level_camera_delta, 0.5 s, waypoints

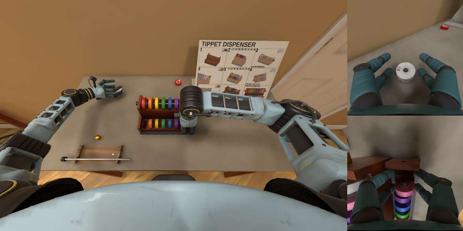R 62 477 250, 5 98 19, 4 19 -98, 39, tips 19 -28 131, 19 27 131, -19 28 131, -19 -28 131. L -348 508 520, 63 34 70, 74 0 -67, 57, tips 19 37 131, 19 -37 131, -19 -36 131, -19 37 130. Base. Head 0 58. Camera 541, 0 85 53, 100 0 0

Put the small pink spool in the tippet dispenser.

R501500500500500500516t500494500i500510499m500504499r500495500 L500500500500500500501t500500500i500500500m500500500r500500500 B500500500
